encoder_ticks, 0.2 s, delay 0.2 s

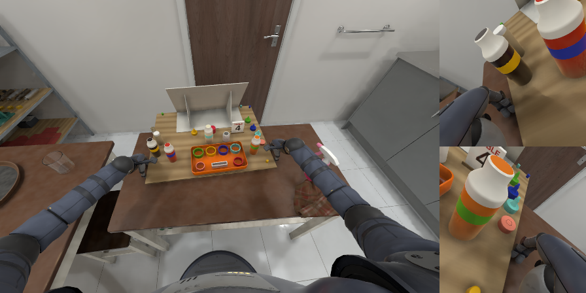R joints 25 34 -29 75 25 -51 23, 609 -339 15, 0 -2 -100, 100 -7 0, 58, tips 11 13 124, 22 88 125, 6 84 125, -10 40 66, -21 39 60. L joints 28 44 -48 84 22 -52 50, 577 322 14, 0 2 -100, -99 -17 0, 58, tips 11 -11 124, 22 -85 125, 6 -84 125, -10 -40 66, -21 -39 59. Torso joints 745. Base. Camera 126 -8 701, 63 -6 -77, -9 -100 0
2327,2435,1723,2903,2334,1467,2314,58,11,13,124,22,88,125,6,84,125,-10,40,66,-21,39,60,2372,2551,1500,3007,2299,1457,2622,58,11,-11,124,22,-85,125,6,-84,125,-10,-40,66,-21,-39,59,745,0,0,2048

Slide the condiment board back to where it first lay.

2278,2450,1730,2977,2327,1457,2344,53,15,14,125,24,83,125,6,83,125,-10,40,63,-20,39,57,2341,2567,1503,3057,2289,1453,2646,70,27,-3,124,31,-92,125,6,-84,125,-10,-40,66,-21,-39,59,744,0,0,2048
